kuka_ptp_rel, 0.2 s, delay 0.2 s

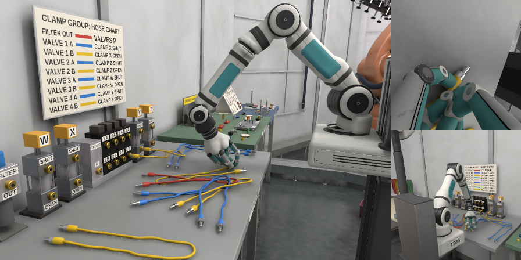R joints -22 38 106 -15 67 -124, 449 93 18, -37 -40 -84, -88 45 17, 15, tips 0 -14 139, -20 7 93, 12 16 147, -6 11 148, 12 4 124. Torso joints 670. Base. Camera 123 1132 393, 40 -89 -22, -91 -42 1

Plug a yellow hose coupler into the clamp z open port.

GRIP(6.1)
SET_thumb({thumb_x 0.0, thumb_y -0.4, thumb_z 0.7})
